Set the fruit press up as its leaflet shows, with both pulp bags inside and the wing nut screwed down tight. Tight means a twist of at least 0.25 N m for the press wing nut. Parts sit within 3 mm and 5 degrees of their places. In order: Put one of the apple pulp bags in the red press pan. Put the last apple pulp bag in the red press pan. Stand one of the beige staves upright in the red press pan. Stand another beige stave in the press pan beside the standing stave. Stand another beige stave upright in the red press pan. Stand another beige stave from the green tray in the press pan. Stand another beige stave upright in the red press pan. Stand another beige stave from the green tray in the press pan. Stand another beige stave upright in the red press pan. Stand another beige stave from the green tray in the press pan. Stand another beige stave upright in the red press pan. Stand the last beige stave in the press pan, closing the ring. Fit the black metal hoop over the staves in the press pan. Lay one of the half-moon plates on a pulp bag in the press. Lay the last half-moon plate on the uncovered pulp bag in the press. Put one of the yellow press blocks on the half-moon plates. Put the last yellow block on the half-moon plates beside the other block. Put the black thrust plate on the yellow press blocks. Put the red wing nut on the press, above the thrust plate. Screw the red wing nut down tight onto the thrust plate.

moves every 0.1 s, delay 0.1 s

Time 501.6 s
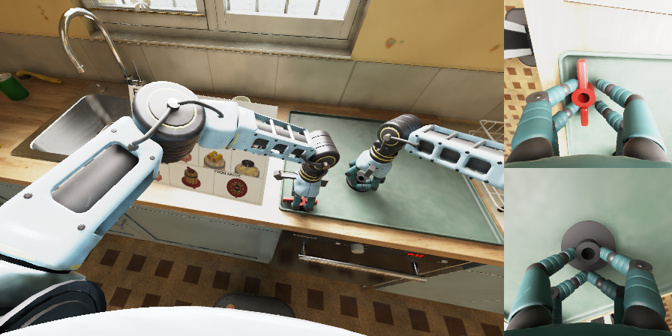C553 R586636338500600500577500437026t519479630i519521630m481504625r481494625e613556271 L536637323500600500514500599021t519517631i519480631m481481631r481518631e468549307 E507553

Lt500495500i500506500m500506500r500495500
Lt500495500i500506500r500495500
Lt500495500i500506500m500506500r500495500
Lt500499500i500502500m500506500r500494500
Li500501499m500507499
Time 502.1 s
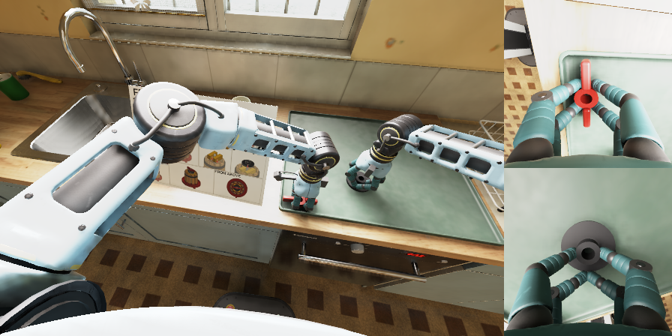C553 R586636338500600500577500437026t519480630i519521630m481504625r481494625e613556271 L536637323500600500514500599011t519511632i519485632m481485632r481512632e469549307 E507553

Lt500501499m500502499r500493499
Lt500489496i500517493m500516493r500485493
Lt500480491i500530485m500530484r500473484
Lt500475485i500539475m500539474r500464473
R499495499 L498495499t499477486r500465474
R499488499 L498487499i500537476
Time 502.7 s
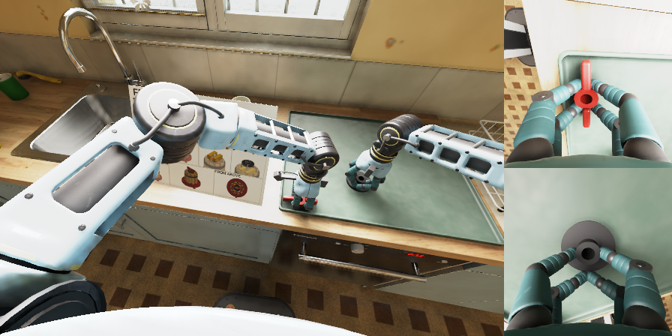C553 R586636338500600500577500437026t519480630i519521630m481504625r481494625e613556271 L536637323500600500514500599006t519509630i519487631m481487632r481509631e468550307 E507553

R497474497500499500500 L493473496500498500500r500466475
R495458492500497500500 L484460491500494500500t500478487m500537475
R490444482500493499500 L469450483500488500500
R484433470500488499500 L451447475500481500500
R479428461500483499500 L437447469500476500500
